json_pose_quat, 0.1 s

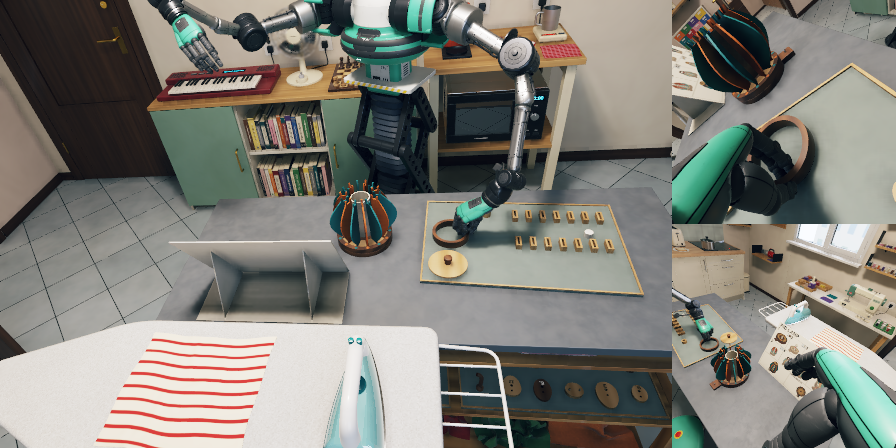R 533 -213 1339, -34 26 -90, 59 81 1, 96, tips 15 -12 123, 21 106 124, 4 106 125, -13 107 122, -28 104 102. L 320 483 810, -1 0 -100, -50 87 0, 4, tips 15 -37 124, 23 -56 126, 6 -56 125, -10 -40 61, -21 -39 55. Base. Camera 1333 901 1764, -56 -53 -63, -60 79 -13
{"right": {"position": [0.533, -0.213, 1.339], "rotation": [0.206, -0.302, -0.928, -0.072], "gripper": 0.096, "thumb": [0.015, -0.012, 0.123], "index": [0.021, 0.106, 0.124], "middle": [0.004, 0.106, 0.125], "ring": [-0.013, 0.107, 0.122], "little": [-0.028, 0.104, 0.102]}, "left": {"position": [0.320, 0.483, 0.810], "rotation": [0.004, 0.257, -0.966, -0.001], "gripper": 0.004, "thumb": [0.015, -0.037, 0.124], "index": [0.023, -0.056, 0.126], "middle": [0.006, -0.056, 0.125], "ring": [-0.010, -0.040, 0.061], "little": [-0.021, -0.039, 0.055]}, "base": [0.000, 0.000, 0.000]}

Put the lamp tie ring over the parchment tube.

{"left": {"position": [0.320, 0.483, 0.822], "gripper": 0.000, "thumb": [0.017, -0.055, 0.117], "index": [0.022, -0.047, 0.122], "middle": [0.005, -0.048, 0.122], "ring": [-0.010, -0.040, 0.058], "little": [-0.021, -0.039, 0.053]}}
